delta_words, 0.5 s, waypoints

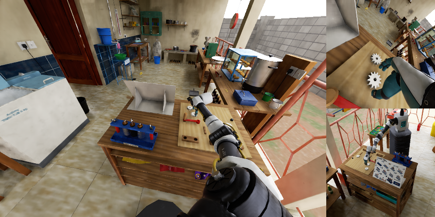R 288 574 707, 0 100 0, 11 0 99, 68, tips 15 5 124, 24 88 125, 7 88 125, -10 40 66, -22 39 59. Base. Head -40 36. Camera 1432, 2 62 79, 100 -3 0

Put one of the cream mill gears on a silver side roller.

R left 1 down 30 away 2 tipaway 0 open 1t500501500i500500500m500500500r500500500l500500500 B500500500
